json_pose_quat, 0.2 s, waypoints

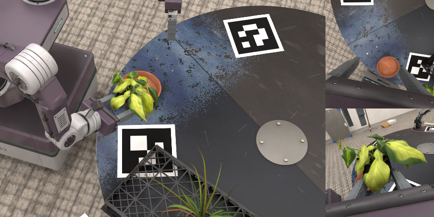R 439 -74 408, 40 81 -43, 90 -44 0, 60. L 496 194 507, 0 0 -100, 26 -97 0, 110. Camera 760 -860 1718, -14 52 -85, 96 29 2
{"right": {"position": [0.439, -0.074, 0.408], "rotation": [0.283, -0.718, -0.445, -0.454], "gripper": 0.060}, "left": {"position": [0.496, 0.194, 0.507], "rotation": [0.000, 0.992, 0.129, 0.000], "gripper": 0.110}}

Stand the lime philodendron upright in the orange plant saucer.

{"right": {"position": [0.429, -0.021, 0.406], "rotation": [0.307, -0.689, -0.486, -0.441], "gripper": 0.056}, "left": {"position": [0.497, 0.193, 0.506], "rotation": [-0.001, 0.992, 0.128, 0.000]}}
